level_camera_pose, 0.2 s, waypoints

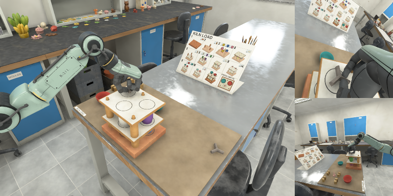R -75 443 637, -1 100 0, 95 1 33, 0, tips 22 42 128, 25 66 131, 8 53 78, -13 50 70. Base. Camera 645, 0 60 80, 100 0 0
R481611409499600500595501533000t500500500i500500500m500500500r500500500 B500500500

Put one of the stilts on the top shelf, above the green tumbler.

R482608409500600500596500529000t500504498i501497498
